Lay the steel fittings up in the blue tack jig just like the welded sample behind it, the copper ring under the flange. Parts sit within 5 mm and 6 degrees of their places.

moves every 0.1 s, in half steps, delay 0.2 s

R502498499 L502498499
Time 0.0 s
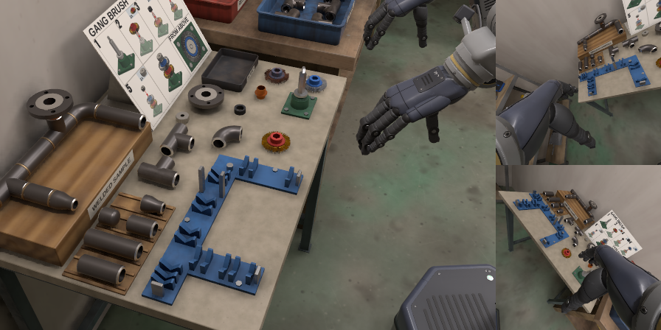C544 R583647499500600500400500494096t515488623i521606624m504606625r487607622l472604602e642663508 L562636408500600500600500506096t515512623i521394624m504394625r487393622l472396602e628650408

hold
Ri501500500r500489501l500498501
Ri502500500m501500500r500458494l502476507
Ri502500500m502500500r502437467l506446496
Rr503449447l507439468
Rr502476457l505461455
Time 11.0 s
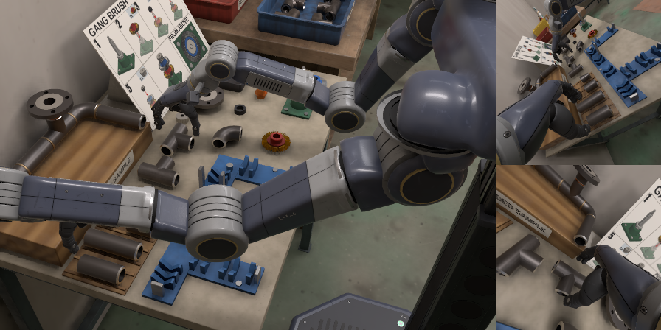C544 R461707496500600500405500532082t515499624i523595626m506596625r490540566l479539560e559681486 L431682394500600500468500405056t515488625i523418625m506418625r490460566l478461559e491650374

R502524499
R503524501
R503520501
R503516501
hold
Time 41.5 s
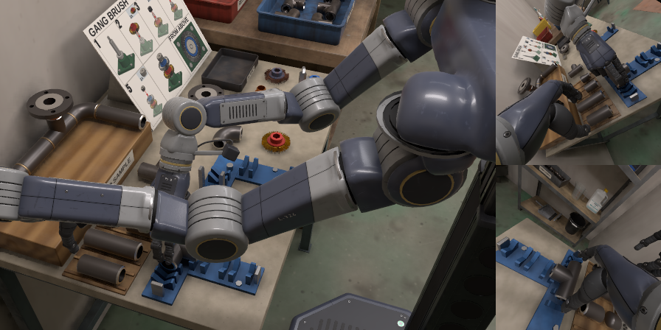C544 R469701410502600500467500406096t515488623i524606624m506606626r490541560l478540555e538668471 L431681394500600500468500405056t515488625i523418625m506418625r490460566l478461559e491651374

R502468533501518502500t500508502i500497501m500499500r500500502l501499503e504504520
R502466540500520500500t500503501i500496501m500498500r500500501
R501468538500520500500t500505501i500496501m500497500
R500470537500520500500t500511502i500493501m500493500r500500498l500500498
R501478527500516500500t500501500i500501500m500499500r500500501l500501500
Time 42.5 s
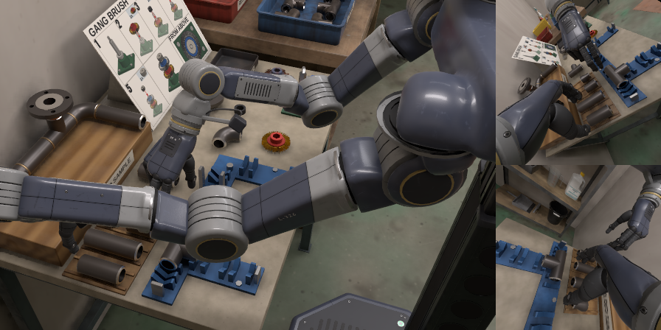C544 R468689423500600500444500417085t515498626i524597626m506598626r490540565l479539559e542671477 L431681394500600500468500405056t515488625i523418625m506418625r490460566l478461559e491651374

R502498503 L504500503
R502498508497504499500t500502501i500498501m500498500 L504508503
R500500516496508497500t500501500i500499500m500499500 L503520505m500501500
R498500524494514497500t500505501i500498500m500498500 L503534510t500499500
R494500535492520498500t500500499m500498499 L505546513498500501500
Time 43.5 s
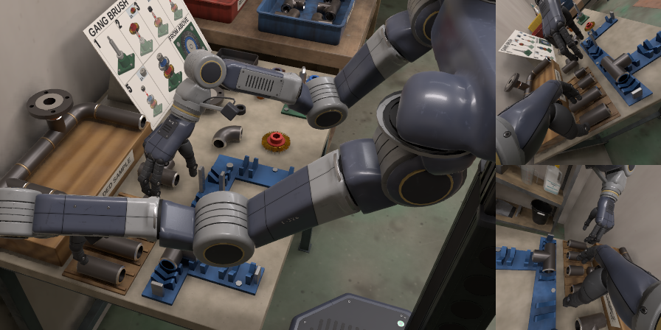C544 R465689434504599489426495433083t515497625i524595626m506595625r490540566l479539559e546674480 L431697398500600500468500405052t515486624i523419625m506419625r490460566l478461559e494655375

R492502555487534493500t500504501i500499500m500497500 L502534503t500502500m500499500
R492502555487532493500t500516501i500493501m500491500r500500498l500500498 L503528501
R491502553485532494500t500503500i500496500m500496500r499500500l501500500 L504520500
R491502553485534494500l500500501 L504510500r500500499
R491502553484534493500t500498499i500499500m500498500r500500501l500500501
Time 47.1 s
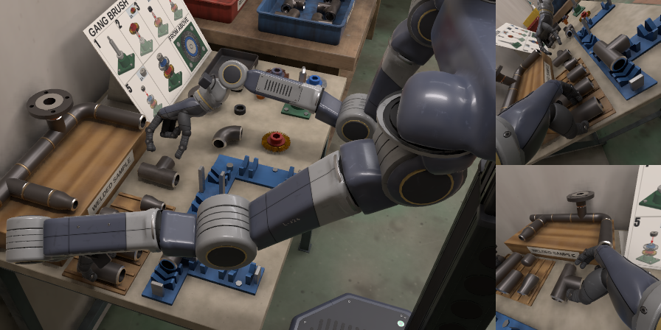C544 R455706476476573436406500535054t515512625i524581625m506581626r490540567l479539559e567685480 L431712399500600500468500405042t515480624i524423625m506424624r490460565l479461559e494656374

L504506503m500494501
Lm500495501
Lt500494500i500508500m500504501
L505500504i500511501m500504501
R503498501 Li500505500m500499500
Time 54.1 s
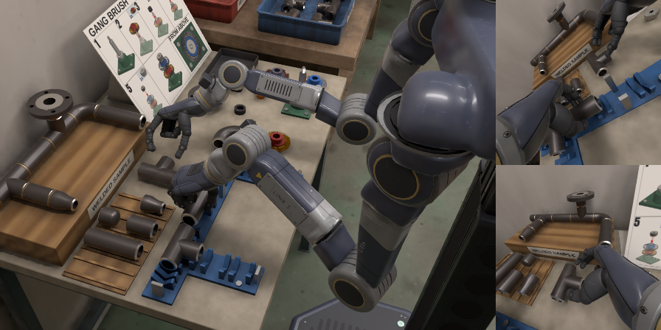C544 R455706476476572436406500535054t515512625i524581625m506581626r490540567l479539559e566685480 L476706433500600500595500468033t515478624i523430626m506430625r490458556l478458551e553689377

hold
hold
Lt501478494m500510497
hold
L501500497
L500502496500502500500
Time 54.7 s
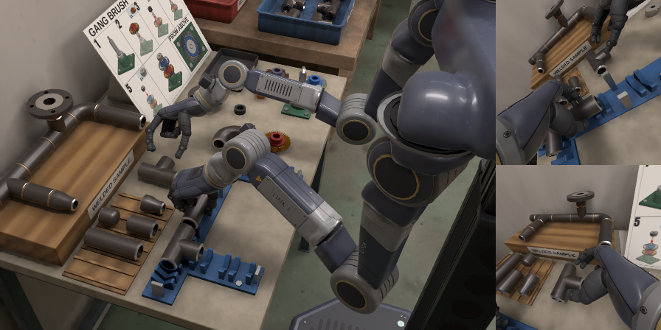C544 R455706476476572436406500535054t515512625i524581625m506581626r490540567l479539559e566685480 L476708433500600500595500469033t515478624i523430626m506430625r490458556l478458551e553689376

L499504494
L500502496502502499500
L501502497
L502502499
hold
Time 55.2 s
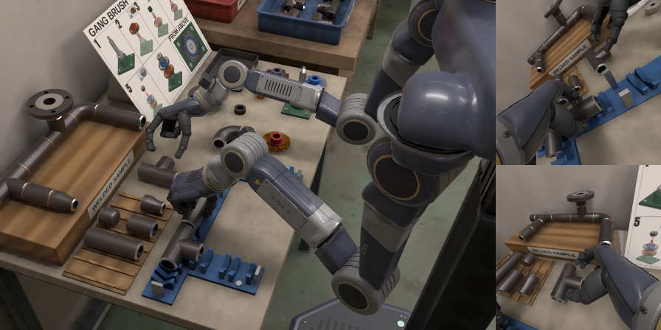C544 R455706476476572436406500535054t515512625i524581625m506581626r490540567l479539559e566685480 L475709432501600500595499467033t514478624i523430626m506430625r490458556l478458551e554689376

L503500498t501484496i499509498m500508498
Lt500494499i500503499m500503499
Lt500501500i500499500m500499500
Lt500502500i500498500m500498500
Lt500503500i500497500m500497500
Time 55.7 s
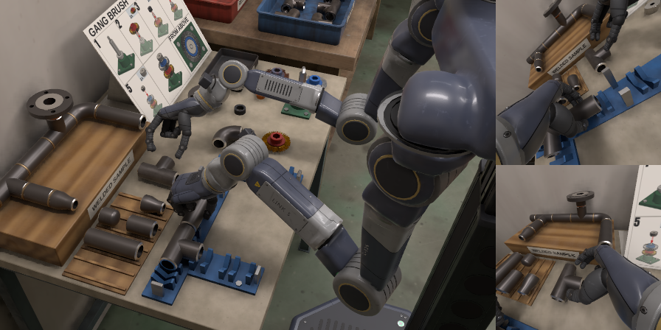C544 R455706476476572436406500535054t515512625i524581625m506581626r490540567l479539559e566685480 L475710432501600501595499467034t515479624i524430626m506430626r490458556l478458551e554689375

Lt500504500i500496500m500496500
Lt500508500i500492500m500492500r500500503l501502502
Lt500506500r500501504l500501503
Lt500503500r500500505l501502506
Lr500500504l500501504
Lr500500504
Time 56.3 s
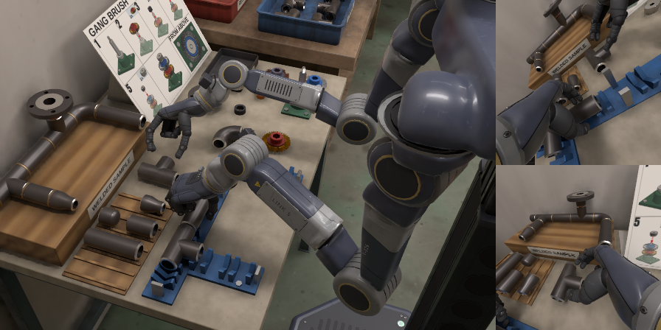C544 R455706476476572436406500535054t515512625i524581625m506581626r490540567l479539559e566685480 L476710432501600501594499467051t515486624i524421626m506421626r490458559l478460553e554689375

Lr500500502l500500502
Lr500500502
hold
Ll501500501
Lr500501501
Ll500500501
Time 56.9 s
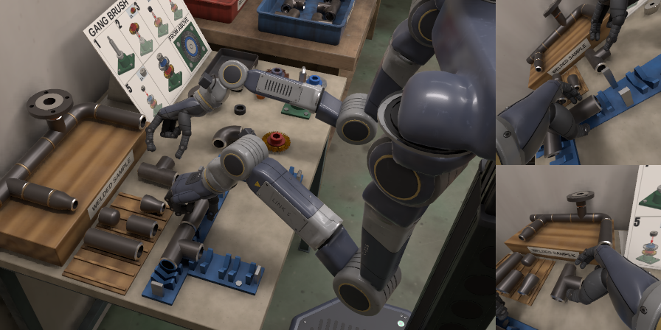C544 R455706476476572436406500535054t515512625i524581625m506581626r490540567l479539559e566685480 L476710432501600501594499467052t514487624i524420626m506420626r490459565l479461559e554689375

L500500500
Lr500501501
hold
L502500499
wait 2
L502488499
L502476499
L502462499
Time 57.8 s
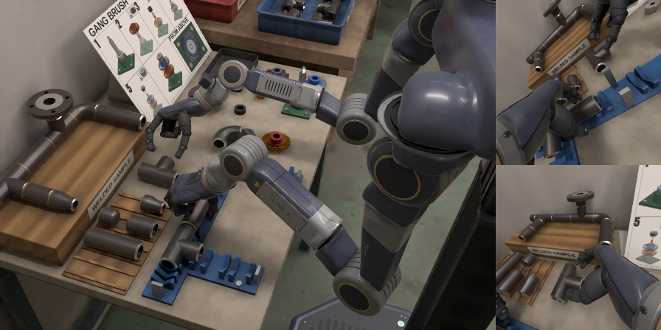C544 R455706476476572436406500535054t515512625i524581625m506581626r490540567l479539559e566685480 L475710432501600501594499467052t514487624i524420626m506420626r490460566l478461559e554689375

L501456497501498502500
L496460497501494502500
L489468497500488500500
L479478496502480499500
L470488496503470501500
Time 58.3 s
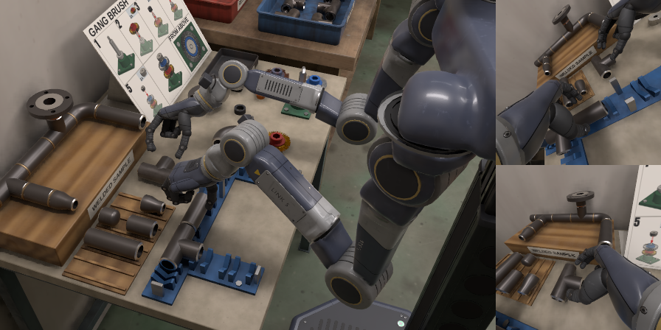C544 R455706476476572436406500535054t515512625i524581625m506581626r490540567l479539559e566685480 L475700431500600501596500470052t514487624i524420626m506420626r490460566l478461559e551689378

L464494497504466503500e483492530
L461494496504464503500
L461494496504462503500
L463494495504462503500i500501500m500501500
L461494496504464503500
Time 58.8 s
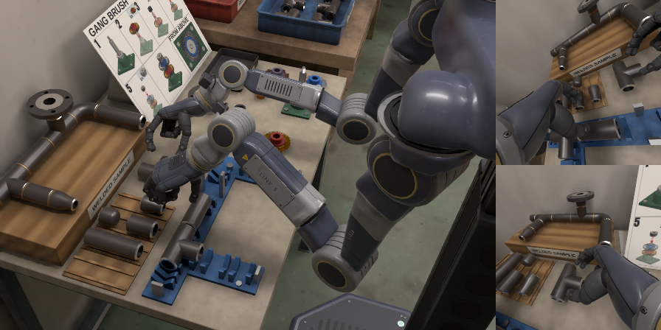C544 R455706476476572436406500535054t515512625i524581625m506581626r490540567l479539559e566685480 L465698431499600504600501500052t514487624i524420626m506420626r490460566l478461559e546687385

L461494496505464502500
L461494496505464502500
L463494495504462503500
L463494495503462501500
L463494495503464501500t501499500
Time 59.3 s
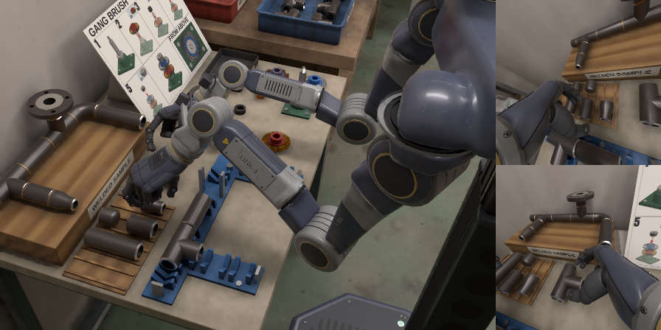C544 R455706476476572436406500535054t515512625i524581625m506581626r490540567l479539559e566685480 L454696430495600508594502534051t514487624i524421626m506420626r490460566l478461559e539684394

L462492494504464503500
L462492494504464503500
L462496498504464503500
L465500499504464503500
L472504499503468501500
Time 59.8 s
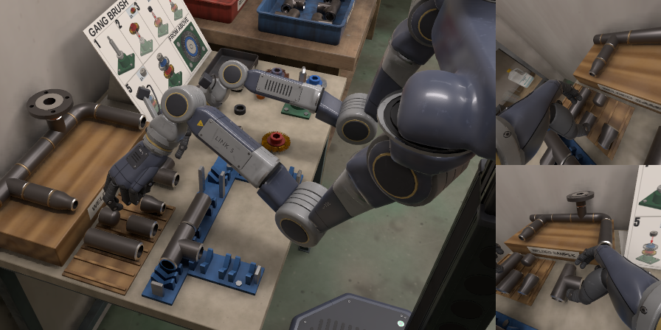C544 R455706476476572436406500535054t515512625i524581625m506581626r490540567l479539559e567685480 L443695429491599508577501564051t515486624i524421626m506420626r490460566l478461559e530678402

L477508499503472501500t500499500
L479510503501476502500
L480512504500476500500
L481514506500474500500
L481516506501474502500t500499500i500501500m500501500
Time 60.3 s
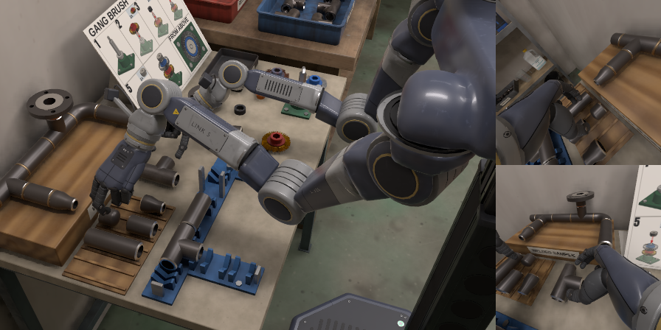C544 R455706476476572436406500535054t515512625i524581625m506581626r490540567l479539559e567685480 L435697430488599507556500583050t515485624i524421626m506420626r490460566l478461559e522670409

L480518504501476502500
L481518504500478500500
L489522504500484500500
L495526503500490500500
L498526501
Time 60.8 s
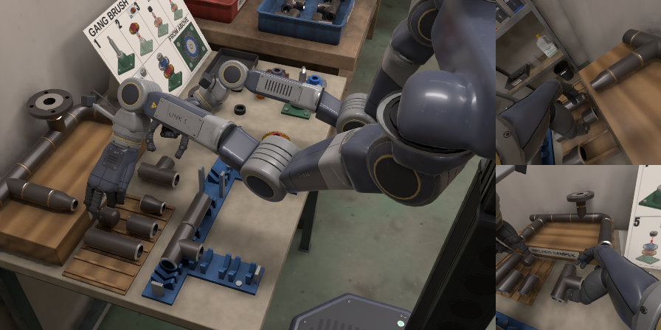C544 R455706476476572436406500535054t515512625i524581625m506581626r490540567l479539559e567685480 L429702431487599505536500593049t515485624i524421626m506421626r490460566l478461559e514660414

L502522499
L503512498
hold
hold
L503506498
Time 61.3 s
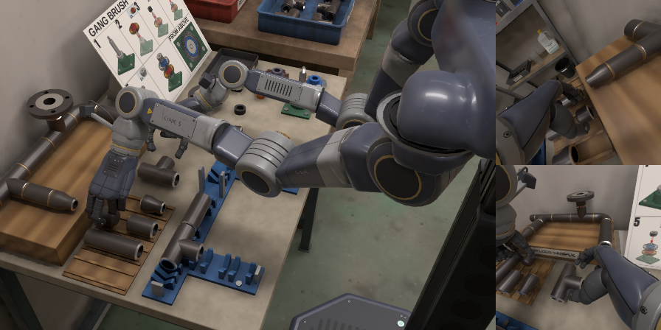C544 R455706476476572436406500535054t515512625i524581625m506581626r490540567l479539559e567685480 L429708432487599504533500594049t515485624i524421626m506421626r490460566l478461559e512658414

L503516498
L503520498503498501500
L504520500
L504518500
L503518496
L502514495m500497500
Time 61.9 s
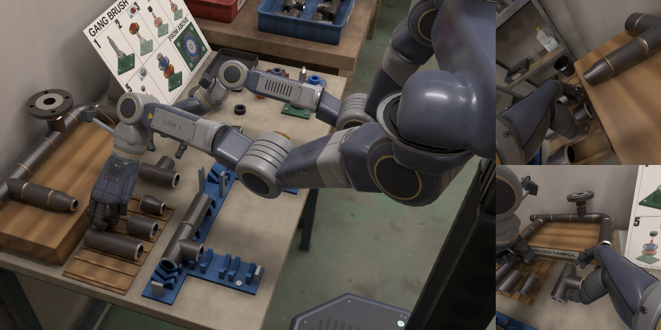C544 R455706476476572436406500535054t515512625i524581625m506581626r490540567l479539559e567685480 L429712432486599505532500595048t515485624i524421626m506423625r490460566l478461559e512658414

hold
Lm500495500
Lt500496500i500505500m500498501
Lt500492500i500508500m500499501
Lt500492499i500504499m500503500r500500499
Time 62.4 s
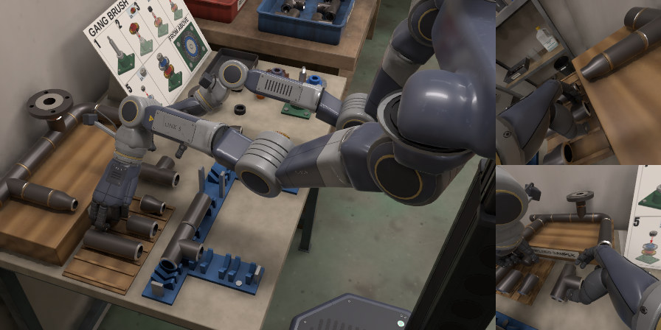C544 R455706476476572436406500535054t515512625i524581625m506581626r490540567l479539559e567685480 L429714433486599505532500595047t515485624i524421626m506425625r490460566l478461559e512658414

Lt501483496i499507498m500508498r500500497l501500498
Lt502474492i499511497m499512496
Lt502473491i499513497m499513496r500500497l501500497
Lt502470490i499517496m499517495r500500497
Ll501500498
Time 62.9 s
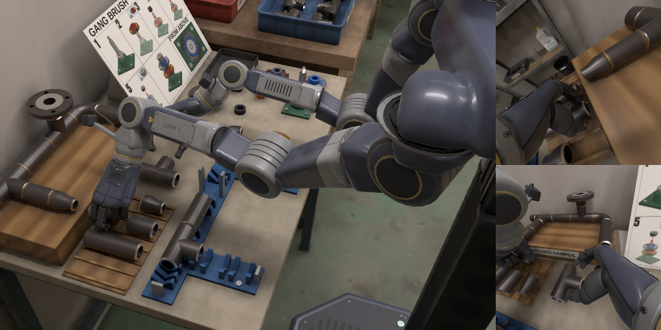C544 R455706476476572436406500535054t515512625i524581625m506581626r490540567l479539559e567685480 L429715432487599505532500595033t516476623i523428625m506428625r490460564l479461558e512658413

Lr500500497l500500498
Lt502469489l500500498
Lt502469489i498515496r500499497l500500498
Lt502470490m500515495r500499497l500499498
hold
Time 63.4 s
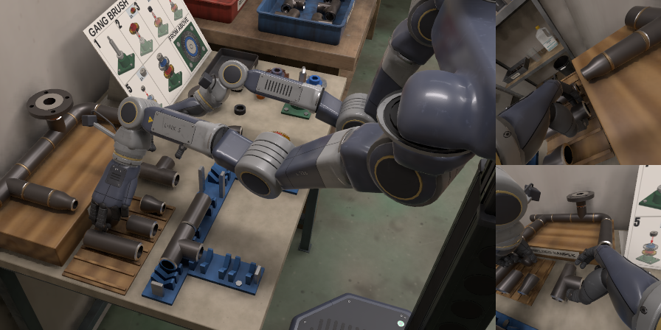C544 R455706476476572436406500535054t515512625i524581625m506581626r490540567l479539559e567685480 L429714432487599505532500595032t516476624i524429625m506429625r490460560l479460554e512658413

L503498498t502472491i499514497m500514495r500499498l500499498
L503488498t501473491i499513497
L503478498r500499499l500499499
L503468498t501474492m500513495r500498499
L506462499
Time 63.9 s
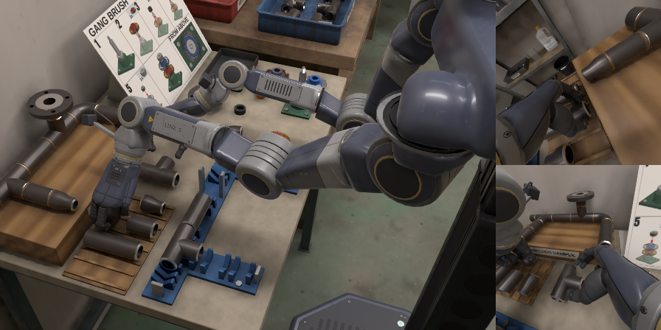C544 R455706476476572436406500535054t515512625i524581625m506581626r490540567l479539559e567685480 L429713432487599505532499595032t515476624i524429625m506429625r490459556l478459551e512658413

L506464499
L504472500
L503482498t502475492i498512497
hold
hold
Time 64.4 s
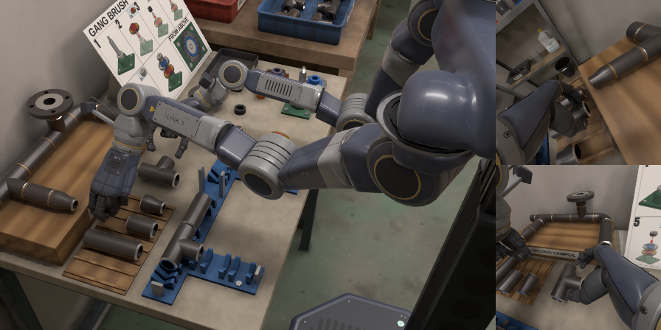C544 R455706476476572436406500535054t515512625i524581625m506581626r490540567l479539559e567685480 L430706432487599505532499595032t515476624i524429625m507429625r490457556l478458551e513659414

Li499512497
hold
L505494493500504500500
L508488486500510500500
L515480478500516500500
L519474473500520500500
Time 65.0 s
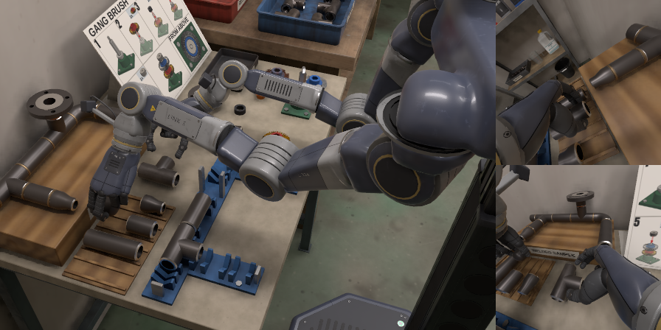C544 R455706476476572436406500535054t515512625i524581625m506581626r490540567l479539559e567685480 L430705431487599505534499594033t515476624i524429625m507429625r490457556l478458551e514660414

L521472472500522500500
L521474472500522500500
L522478474498524501500
L522482474498526501500
L521488472500528500500
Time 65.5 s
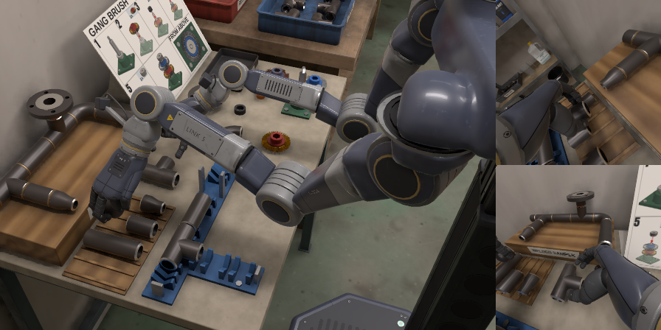C544 R455706476476572436406500535054t515512625i524581625m506581626r490540567l479539559e567685480 L435698424488599508552499586033t515476624i524429625m507429625r490457556l478458551e521670408

L522494469500530500500
L520498470500532500500
L521498472500532500500t503474492m499514495
L521498472500534500500
L521498472500534500500
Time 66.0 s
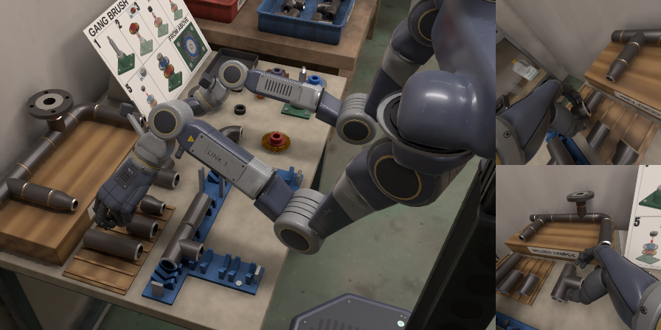C544 R455706476476572436406500535054t515512625i524581625m506581626r490540567l479539559e567685480 L440697417491599511574500567033t515476624i524429625m507429625r490457556l478458551e529679399

L522498469500532500500
L523496471500532500500
L521496472500534500500
L519498473500534500500
L521498472500532500500
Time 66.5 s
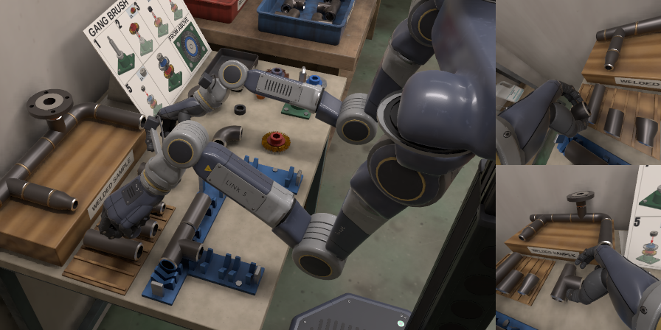C544 R455706476476572436406500535054t515512625i524581625m506581626r490540567l479539559e567685480 L446696410494599513591500541032t516476624i524429625m507429625r490457556l478458551e537684390

L521498472500532500500
L521498472500534500500
L523500471500534500500
L524500473500534500500
L522498474500532500500
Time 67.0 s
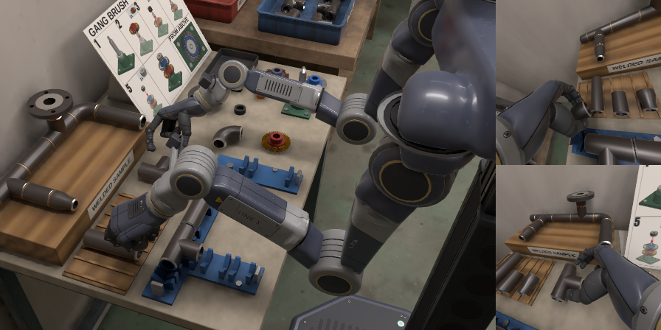C544 R455706476476572436406500535054t515512625i524581625m506581626r490540567l479539559e567685480 L452697402499599514599500510032t516476624i524429625m507429625r490457556l478458551e542687383

L520498475500532500500
L520502478500530500500
L519504480500524500500
L519508485502518499500
L518514488502514499500
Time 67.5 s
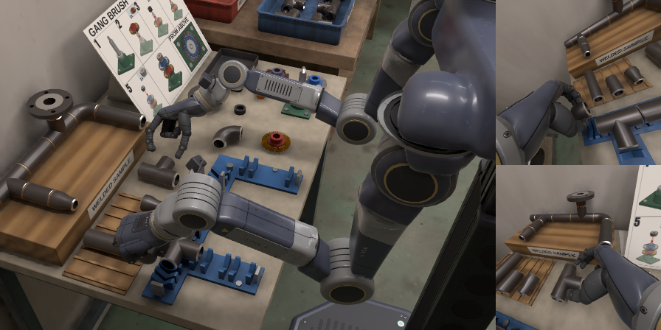C544 R455706476476572436406500535054t515512625i524581625m506581626r490540567l479539559e566685480 L457697396503599513598500481032t516476624i524429625m507429625r490457556l478458551e546688379

L520518491500512500500
L519518494500510500500
L516514496500508500500
L510508497
hold
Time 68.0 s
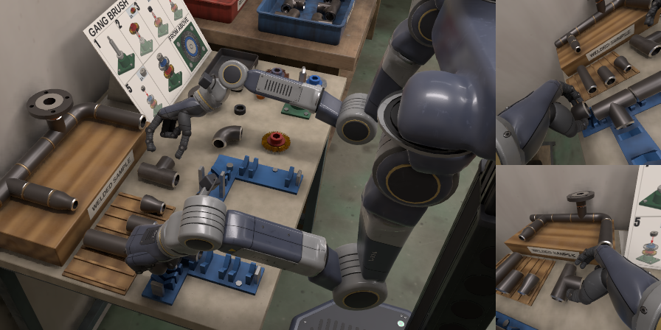C544 R455706475476573436406500535054t515512625i524581625m506581626r490540567l479539559e566685480 L462702393505599514595500469032t516476624i524429625m507429625r490457556l478458551e550689377

hold
hold
L502504499
L503510498
L504516500498500501500
L503516501
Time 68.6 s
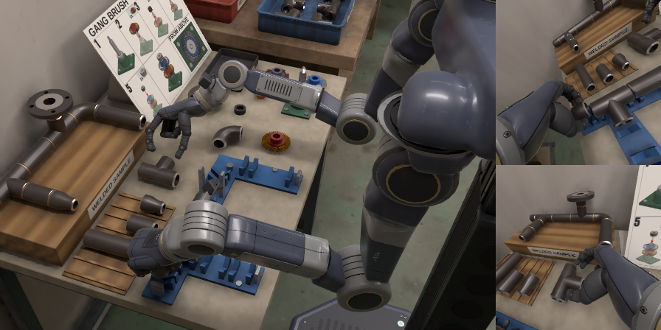C544 R455706476476573436406500535054t515512625i524581625m506581626r490540567l479539559e566685480 L462704393505599513595500468032t516476624i524429625m507429625r490457556l478458551e552689376

L503514501
L503512501
L503510501
L503508501
L503508501
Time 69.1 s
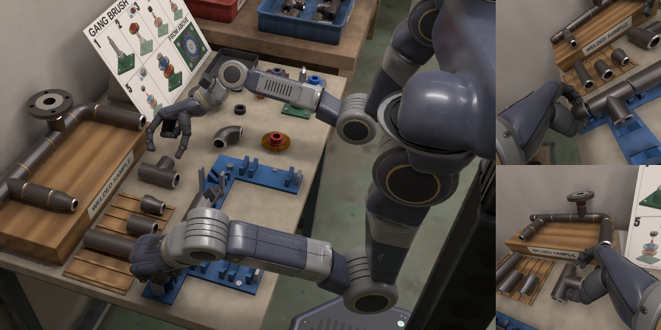C544 R455706476476573436406500535054t515512625i524581625m506581626r490540567l479539559e566685480 L463708393504599513595500468032t516476624i524429625m507429625r490457556l478458551e554689375

L503508501
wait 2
L503502501
L504504503
hold
L504504503t501479494i499509498m499511496
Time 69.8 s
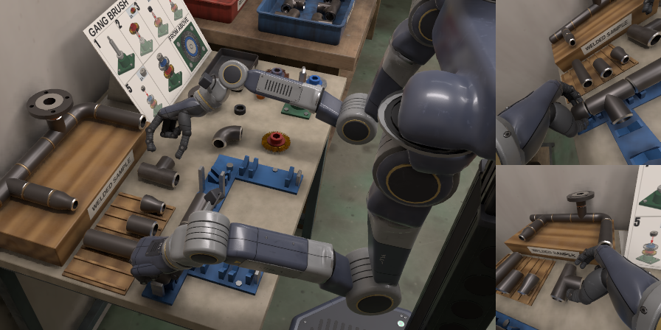C544 R455706476476572436406500535054t515512625i524581625m506581626r490540567l479539559e566685480 L463710393504599513595500468032t516476624i524429625m507429624r490457556l478458551e556689375

Lt500493499i500503500m500504499
Lt500501500i500499500m500499500
Lt500502500i500498500m501498500
Lt500502500i500496500m500496501
Lt500503500i500495500m500495501
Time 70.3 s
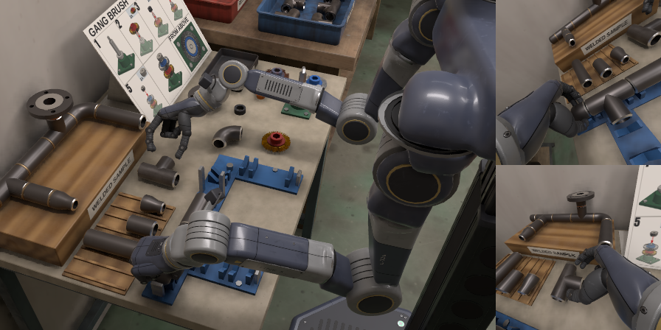C544 R455706475476573436406500535054t515512625i524581625m506581626r490540567l479539559e566685480 L463710393504599513595501468035t516478624i524429625m506429624r490457556l478458551e556689375

Lt500508500i500494500m500490502r500502504l500501501
Lt500506500m500488502r500501504l501502505
L500500500m500495501r500502507l500501504
Lt499500500m500501500l500501503
L502496499r500500503l500500502
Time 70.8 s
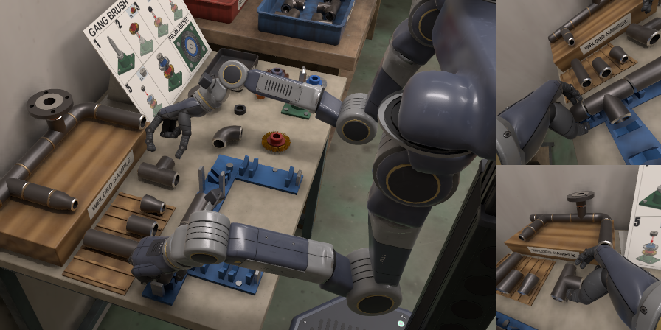C544 R455706476476572436406500535054t515512625i524581625m506581626r490540567l479539559e566685480 L463710394504599513595500468050t516486624i524422625m506420625r490458559l478460553e556689375

L502488499r500500502
L502476499r500500502l501500502
L502464499
L500456500500502500500r500500502l500500502
L496458500500506500500
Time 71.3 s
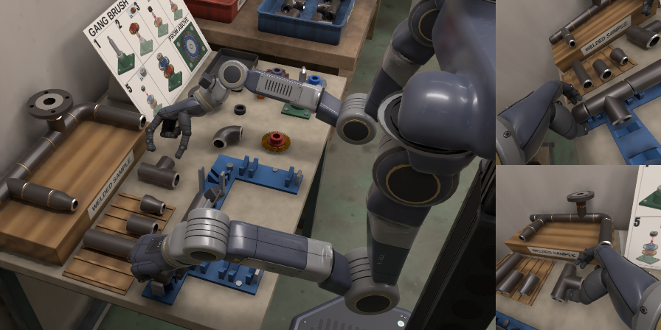C544 R455706476476572436406500535054t515512625i524581625m506581626r490540567l479539559e566685480 L463708394504599513595500468050t515486624i524421625m506421625r490459564l478460557e555689375

L494466501498512501500
L487476505498520501500l500501501
L480486509499528503500
L475490509497534504500
L475492509497536504500
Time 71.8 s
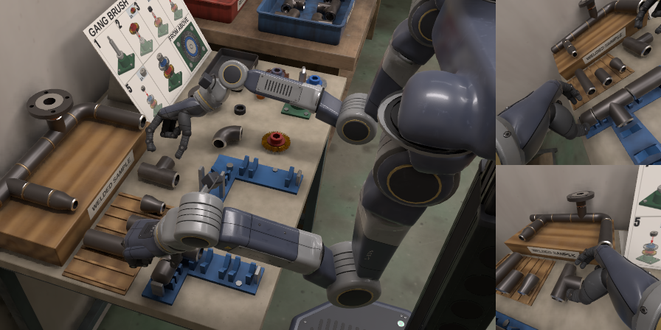C544 R455706476476572436406500535054t515512625i524581625m506581626r490540567l479539559e566685480 L461699394505599511592500460050t515486624i523421625m506421625r490459566l478461559e546688378

L475492509497538504500
L475492509497538504500e446482514
L474490510497536504500
L474490510497536504500
L474490510497536504500
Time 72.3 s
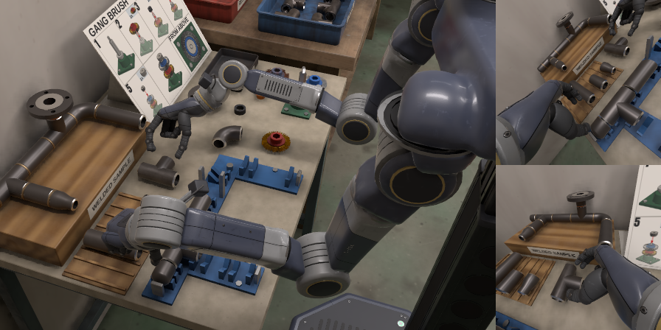C544 R455706475476573436406500535054t515512625i524581625m506581626r490540567l479539559e566685480 L453697396505600507573501431050t515486624i523421625m506421625r490459566l478461560e533685381

L475492509497536504500
L475492509497536504500
L474490507497536504500
L474490510497536504500
L475490512497536504500
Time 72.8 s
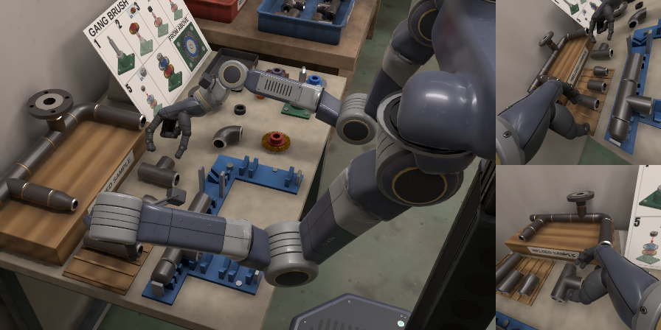C544 R455706475476573436406500535054t515512625i524581625m506581626r490540567l479539559e567685480 L446695399504600503545501411050t515486624i523421625m506421625r490459566l478461560e519678381

L475490512497536504500
L475490509497536504500
L480496509499532503500
L484502511499530503500
L489508513499528503500
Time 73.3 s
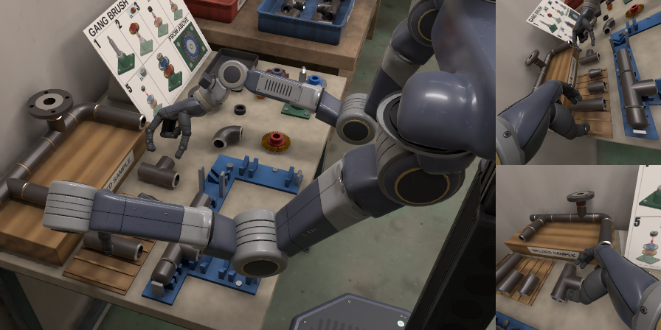C544 R455706476476573436406500535054t515512625i524581625m506581626r490540567l479539559e567685480 L438692402502600500512500401050t515486624i523421625m506421625r490459566l478461560e506669380

L490512515501524502500t500499500m500501500
L493516516500524500500
L494518515500524500500
L494518515501524502500i500501500
L495516512501522502500
